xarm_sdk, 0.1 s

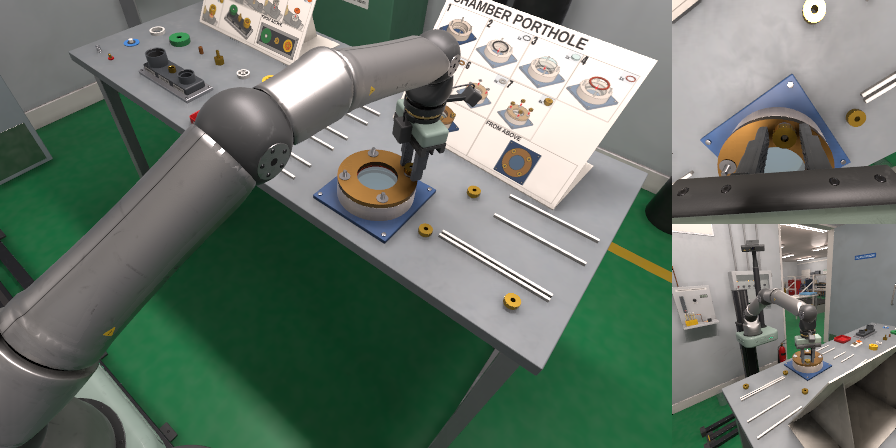R 741 -43 74, 0 0 -100, -49 -87 0, 34. Base. Camera 174 -328 621, 50 41 -76, 66 -75 2
arm.set_servo_cartesian([740.9, -43.5, 73.8, 180.0, 0.0, -29.5])
arm.set_gripper_position(266)
base.move(0.0, 0.0, 0.0)

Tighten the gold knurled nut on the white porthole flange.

arm.set_servo_cartesian([741.1, -43.4, 73.9, 180.0, 0.0, -31.4])
